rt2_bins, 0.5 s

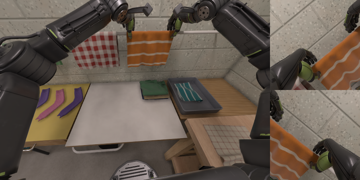R 652 -291 455, 50 3 -87, 86 5 50, 36, tips 15 21 124, 21 73 125, 4 72 125, -13 72 121, -27 75 109. L 669 -73 457, 48 -14 -86, -83 24 -50, 36, tips 15 -22 124, 21 -73 125, 4 -72 125, -12 -72 122, -28 -74 109. Base. Head -8 45. Camera 105 -14 586, 70 -10 -71, -14 -99 0

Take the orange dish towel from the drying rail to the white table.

0 128 128 128 128 128 128 180 128 134 128 128 123 128 127 124 128 128 124 128 128 125 128 128 128 128 128 128 128 184 128 123 128 129 132 128 128 132 128 128 132 128 128 132 128 128 128 128 128 128
